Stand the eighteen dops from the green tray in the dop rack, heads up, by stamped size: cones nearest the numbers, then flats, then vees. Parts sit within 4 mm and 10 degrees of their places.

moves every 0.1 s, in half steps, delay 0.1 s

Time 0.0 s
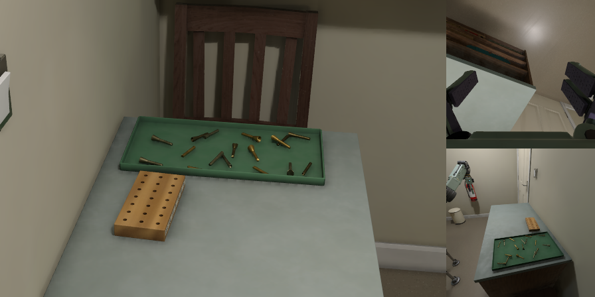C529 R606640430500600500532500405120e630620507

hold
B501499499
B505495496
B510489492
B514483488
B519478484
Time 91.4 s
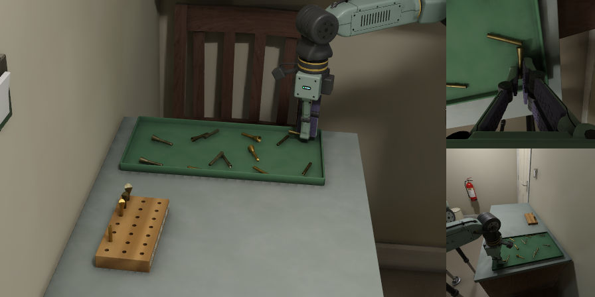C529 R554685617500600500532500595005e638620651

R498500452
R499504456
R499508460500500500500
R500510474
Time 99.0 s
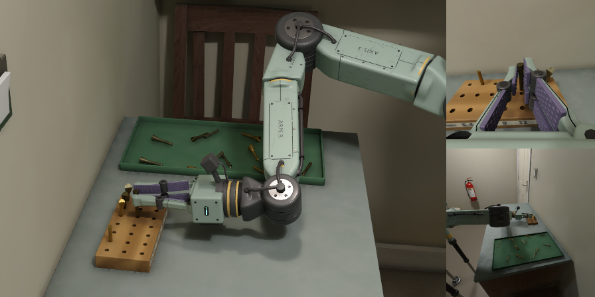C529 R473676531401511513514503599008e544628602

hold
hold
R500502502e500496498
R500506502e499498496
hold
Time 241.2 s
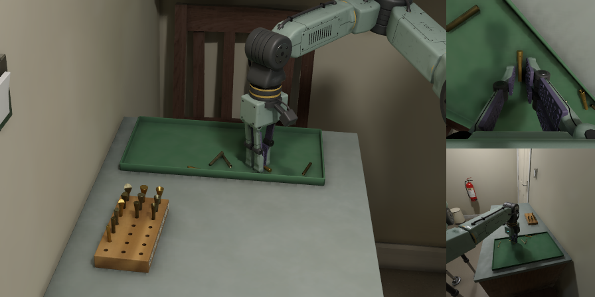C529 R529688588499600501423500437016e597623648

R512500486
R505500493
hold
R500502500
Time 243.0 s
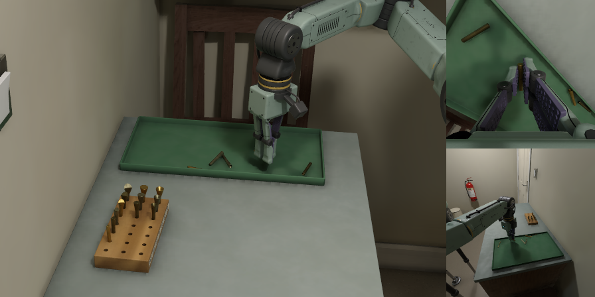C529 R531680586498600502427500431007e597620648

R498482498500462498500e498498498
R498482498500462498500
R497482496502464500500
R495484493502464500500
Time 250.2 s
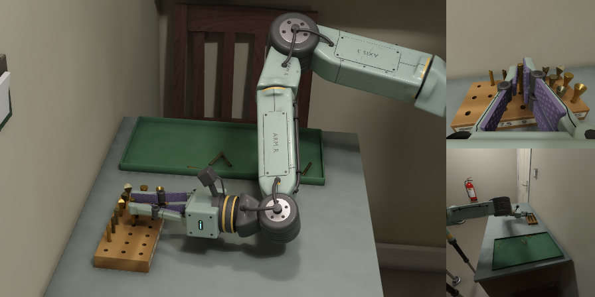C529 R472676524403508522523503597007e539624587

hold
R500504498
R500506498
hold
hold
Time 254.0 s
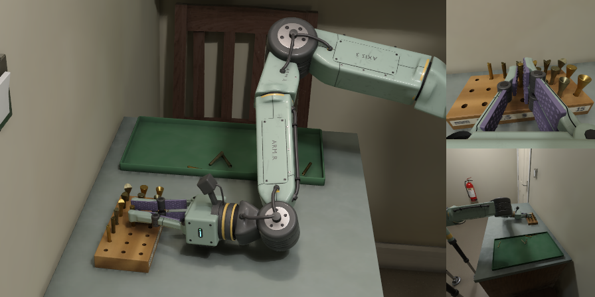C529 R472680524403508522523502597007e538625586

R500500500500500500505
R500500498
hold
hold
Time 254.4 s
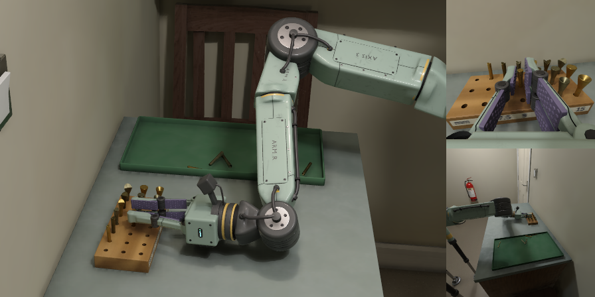C529 R472680524403508522523502597012e538625586

hold
R502500500
R512500498
R522494496
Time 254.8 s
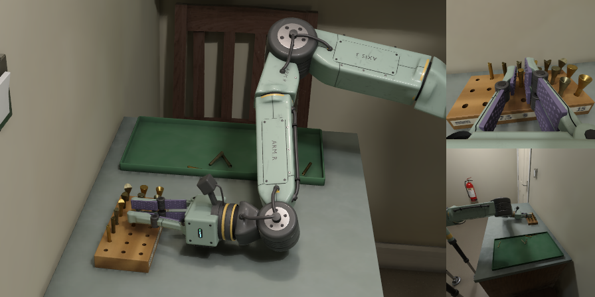C529 R472680524403508522523502597012e538625586

R526476496
R521460494
R512470496
hold
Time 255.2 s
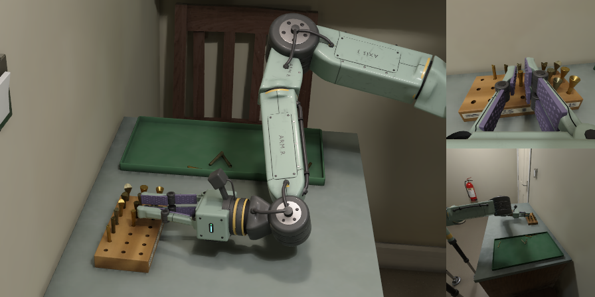C529 R477674523403508522522502597012e539622586

hold
hold
R502488500497498494500
R502476500492496487500
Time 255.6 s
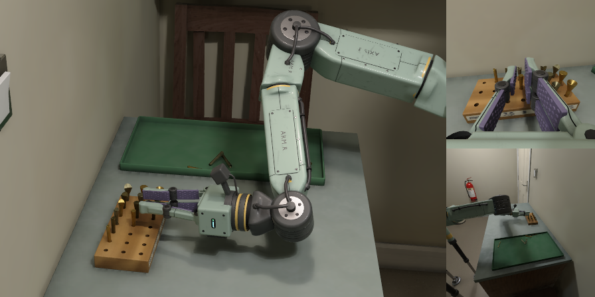C529 R477673523403510522522503597012e540621587

R500474502483496483500
R500478502474498480500e517482542
R501480504469500483500e517490544
R503482508467502485500
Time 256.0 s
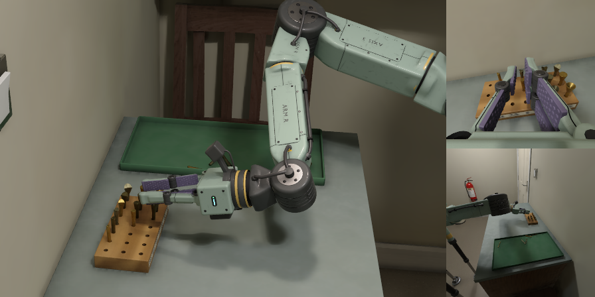C529 R477668523405526517522517596012e543617596

R504490512467502483500
R505492515467504483500
R506496521467506483500
R508500525468506481500
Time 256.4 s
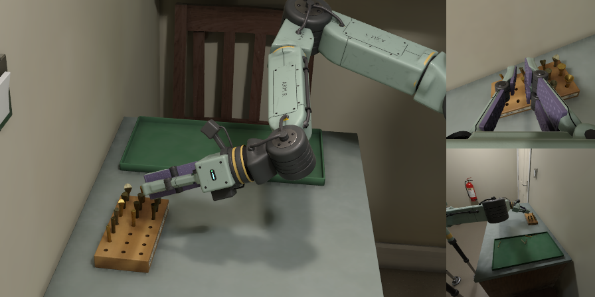C529 R479666526410541512528537588012e547620606

R509502529470506481500
R511502531470508479500
R512504535470508479500
R512504537470510479500
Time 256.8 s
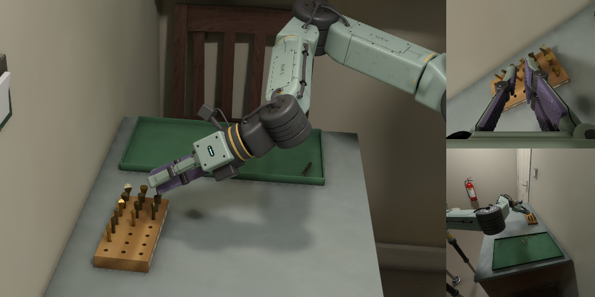C529 R481667533418557505540550577012e553625617

R513504540472512476500e533516543
R515502542474512476500
R517500544476512476500
R518500548477514473500
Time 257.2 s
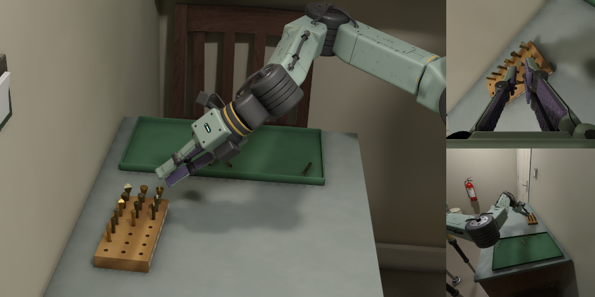C529 R484667542429571499556556561012e561629627

R518502548479516473500
R518504548479518473500
R518502548481518473500
R517500552483520472500
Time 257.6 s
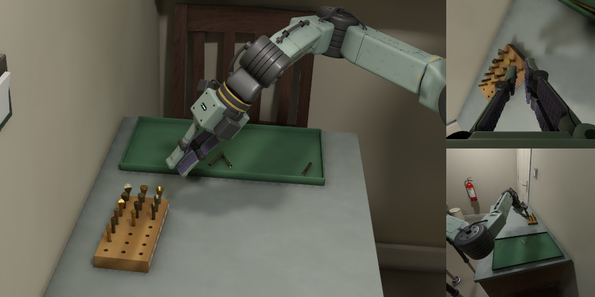C529 R489668552445583495573552544012e567633633

R517502554487520472500e521500519
R519504556487520472500e521498517
R521504555489522471500
R521506553491524471500
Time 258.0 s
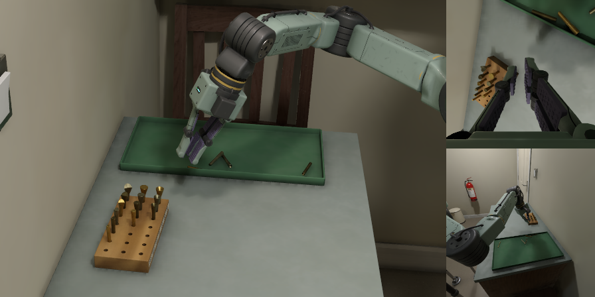C529 R493668564462592493588538527012e571634636

R521504551493524471500
R521502551495524470500
R521500551497524472500
R519502552497526472500e507484503
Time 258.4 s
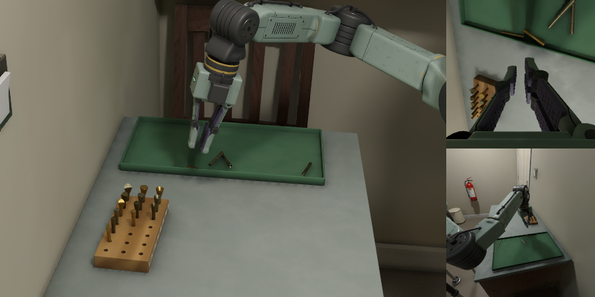C529 R497669575481598494598519509012e573633638

R518502550499526472500
R518502548502526473500e502470498
R516506546504528475500e504458497
R513510544504528475500e503452495
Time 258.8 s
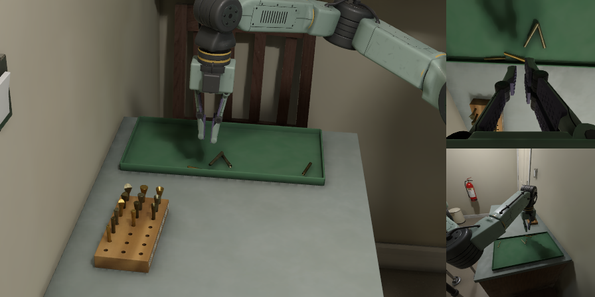C529 R501669586500600496599499489012e574627638

R511514541506528475500e500454490
R512516537506530477500e494470489
R513518528507530483500e495490493
R512520522508532487500e497482494
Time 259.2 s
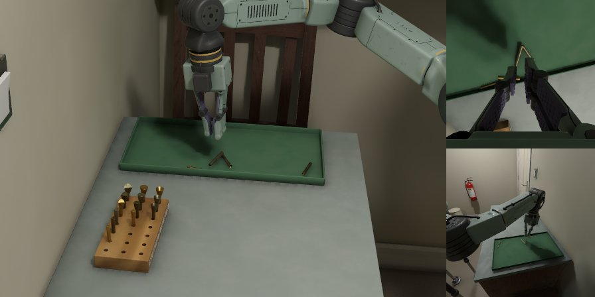C529 R504673594516599498593484467012e574621636

R509526515509534490500e501476496
R505532507508534497500e504484499
R502540502504522499500
R500538500
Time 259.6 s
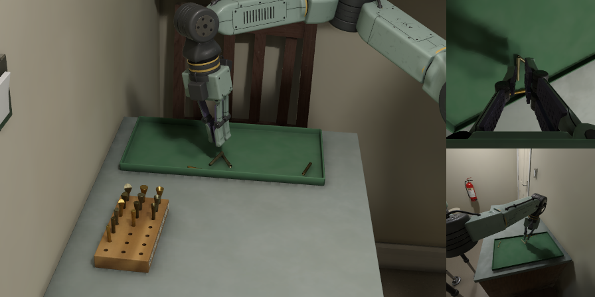C529 R505680596520598499583482446012e574619636

R500524498
hold
hold
hold
R500502502500500500503
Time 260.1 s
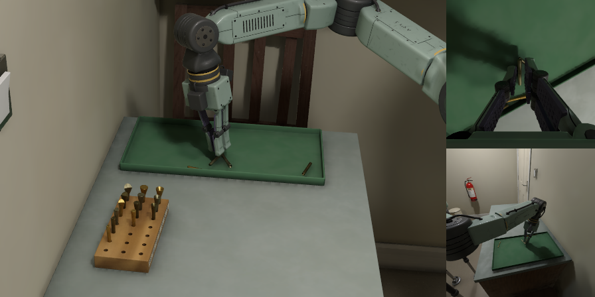C529 R505683595520598499582482446012e574620636

R502506502
R502514500
R500518500
R498516500
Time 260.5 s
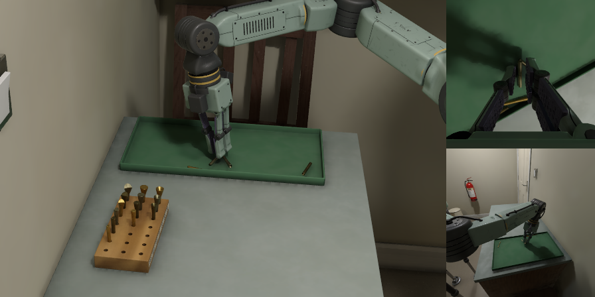C529 R506685596520598499582482446015e574622637

R498512502
R500508502
hold
hold
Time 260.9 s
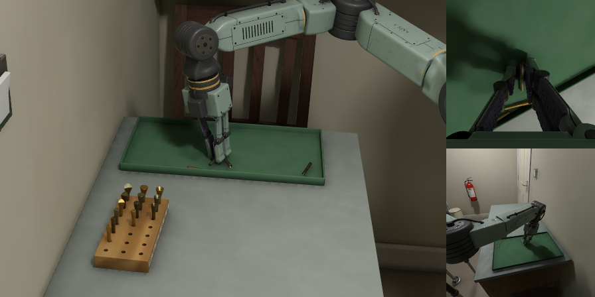C529 R505687596520598499582482446015e574623637

hold
R502498498
hold
R502498498
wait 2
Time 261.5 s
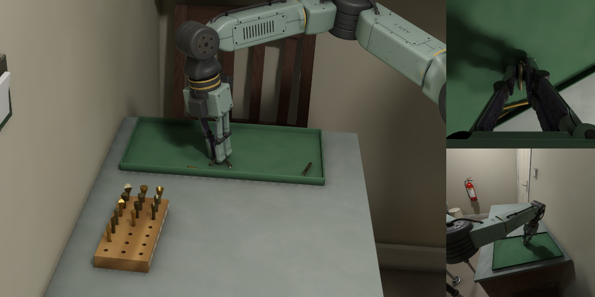C529 R506687595520598499582482446015e574623637

hold
R500502500500500500485
hold
R500500500
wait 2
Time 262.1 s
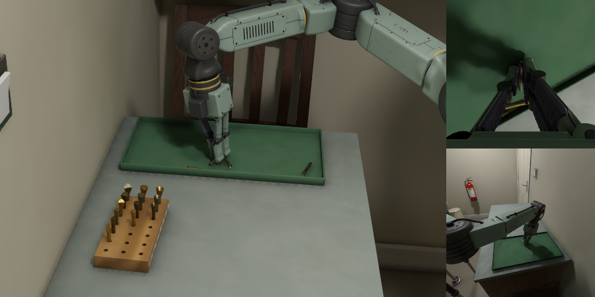C529 R506687595520598499582482446007e574623637

hold
hold
hold
hold
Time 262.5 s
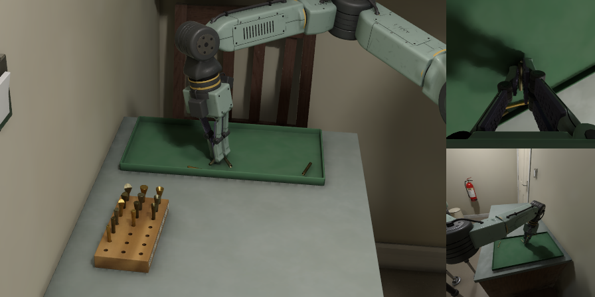C529 R506687596520598499582482446006e574623637

hold
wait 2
R500478498e502482498
R501456496500496500500e503472495
R503450493498482500500e501478496
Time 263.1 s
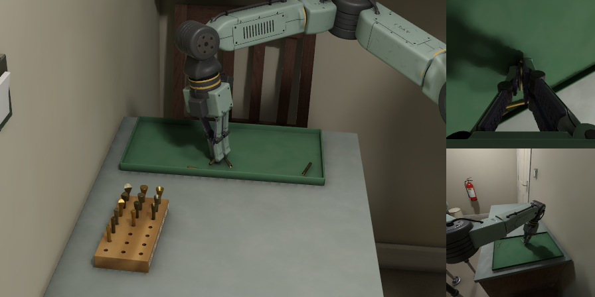C529 R506684595520598499583483446006e575620636

R501458492494470501500e501488496
R496464487493466505500e499488496
R493470481495466509500
R488470474498468514500
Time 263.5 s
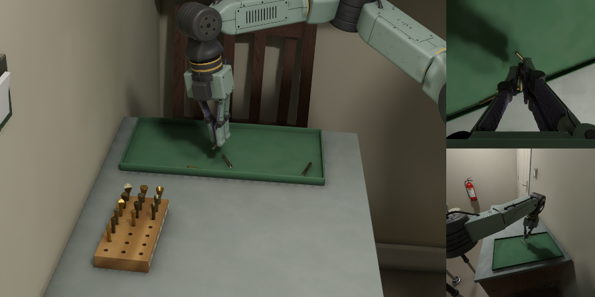C529 R505675593517599499593484466006e575617636

R485476470499470518500
R482482464499470520500
R479488459502470522500
R478490455504470522500e495492495
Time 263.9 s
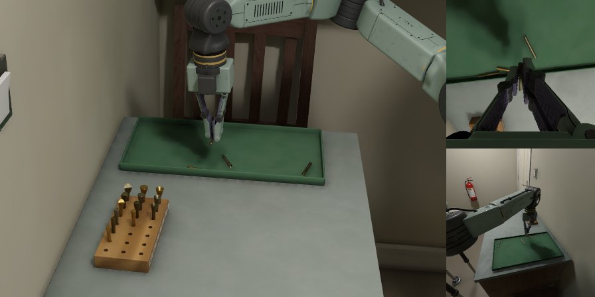C529 R502670586504600501599497489006e574616635

R480490453504472524500e495488493
R477492449504472524500e493492493
R477498449506472523500e490498491
R475500449508472523500e488498488
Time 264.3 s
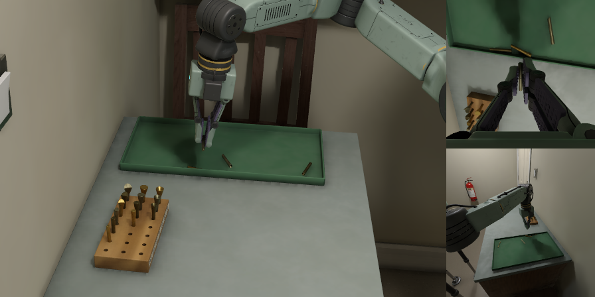C529 R497668575486599504599514510006e572614633

R475498447508474525500e486496486
R477496445510476525500e483492485
R477498445512474524500e481492481
R475500445512474524500e478492479
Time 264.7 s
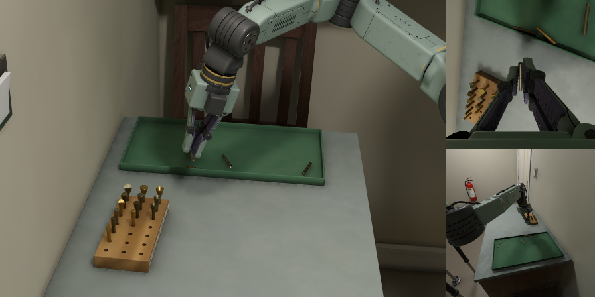C529 R492668564467594507591529530006e568613629

R475498445512476524500e478490477
R477496445514478524500
R479498445516478526500
R477498447516478526500
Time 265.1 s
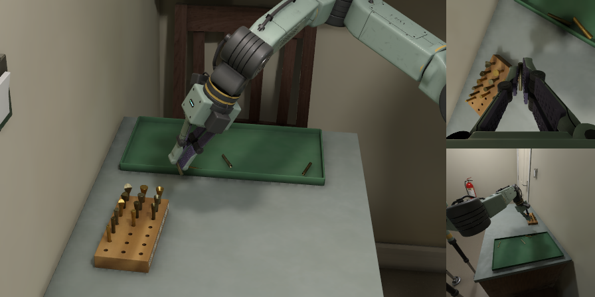C529 R486668552450586509577540549006e563611623

R475498447518478525500
R475498447518480523500e469504462
R477498445520480523500e466518463
R479498449522482523500e467512461
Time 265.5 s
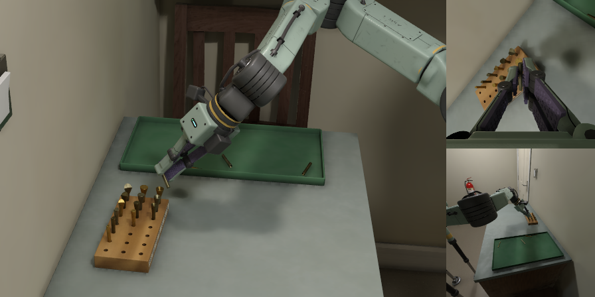C529 R481667540434574511561544566006e556612615

R478498451522482525500
R478496455522482525500
R481498459524484522500
R483500460526486522500e473508458
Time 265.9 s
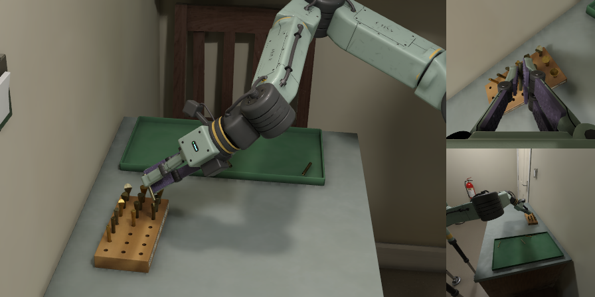C529 R476667530420559513543540581006e550611606

R486500462526486522500e471522462
R488500465526486522500e476516463
R489500469528488522500e481502459
R490500473528490522500e485494456
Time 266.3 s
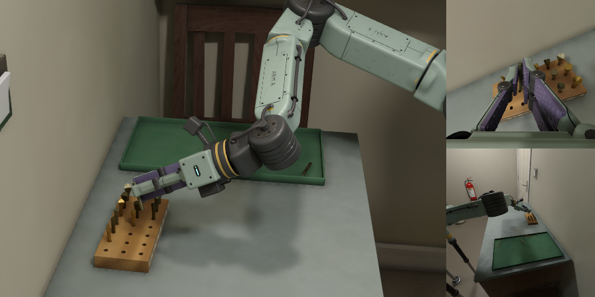C529 R473667522411543514528529591006e545614597

R491504479528490520500
R493508485530490519500
R496512490532492519500
R497518494526494522500
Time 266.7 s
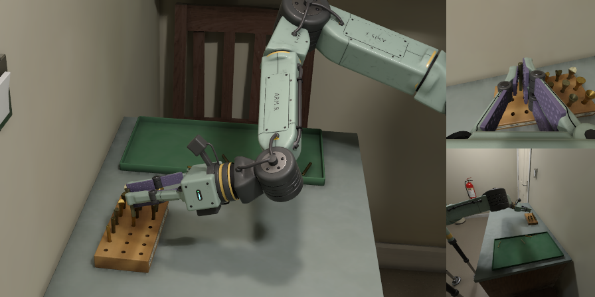C529 R471668518404525515518512598006e542613588

R498524498520498523500
R500526502511500518500
R502526502506500513500
R500522502
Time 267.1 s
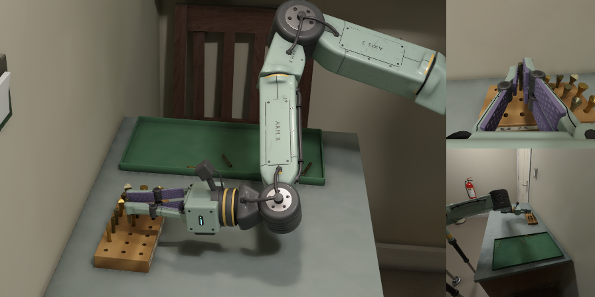C529 R471673518402509516516501599006e539618583

R500518500
R500512500
R500508500
hold
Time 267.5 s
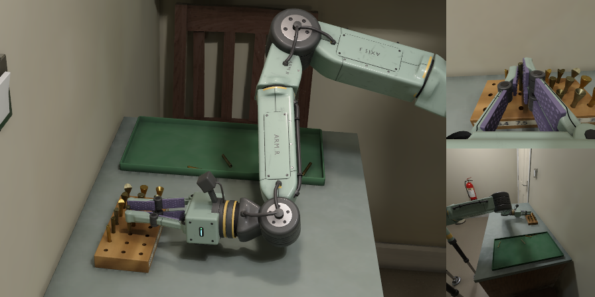C529 R471676518402507516516501599006e538620582

R500502498
hold
hold
R502502500
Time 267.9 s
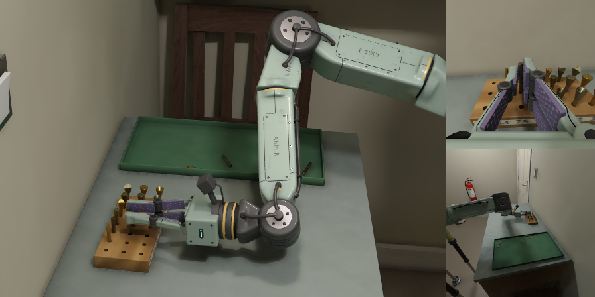C529 R471677518402507516516501599006e538620582

R504504497
hold
hold
hold
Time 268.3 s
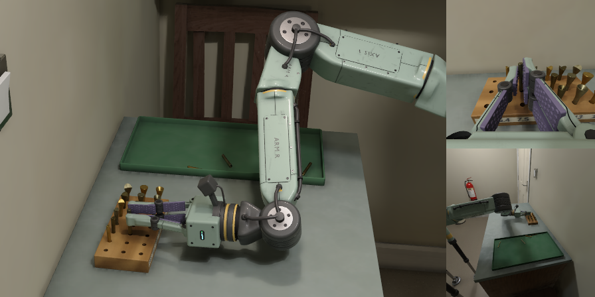C529 R471677517401507516516501599006e538621582

R498500500502500500500
R498500500506500499500
hold
hold
hold
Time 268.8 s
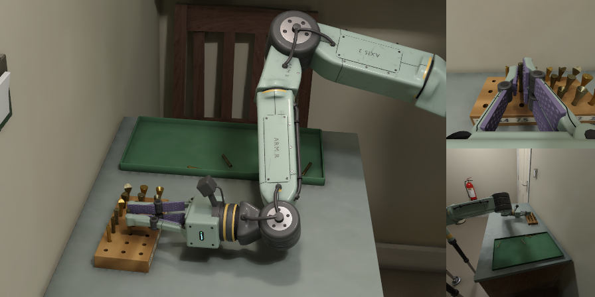C529 R471677517402507516516498599006e538620581

R502500500
R502500500502498500500
hold
R500500500500500500500
R500500500
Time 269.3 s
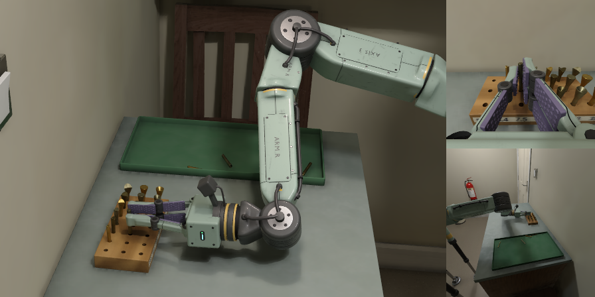C529 R471677517401507515515497599006e538620581

hold
R500504500
R500510500e499502492
hold
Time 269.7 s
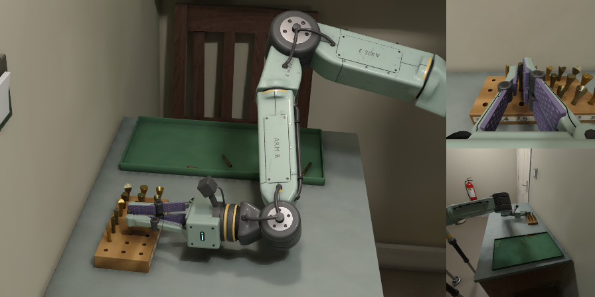C529 R472678517401507515515498599006e538620581

R498502500
hold
hold
R500506502
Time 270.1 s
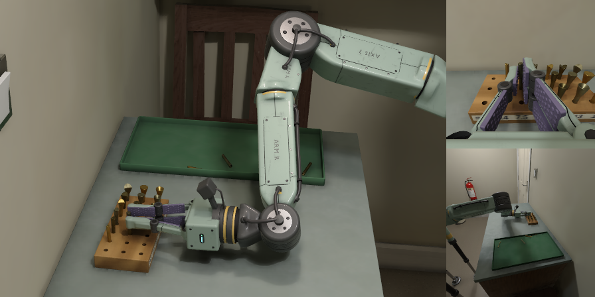C529 R471679517401507515515498599006e538620581

R500510502
R500508502
hold
hold
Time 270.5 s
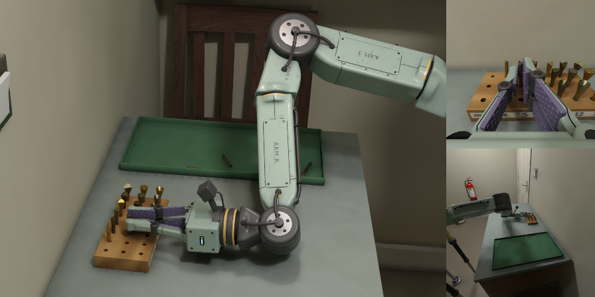C529 R471680518401507515515498599006e538621581

R500502500500500500514
R500500500500500500505
hold
hold
hold
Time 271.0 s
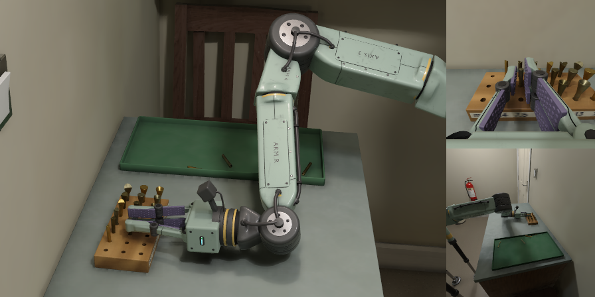C529 R471680518401507515515498599011e538621581

hold
R502500500
R512498496
R521492494
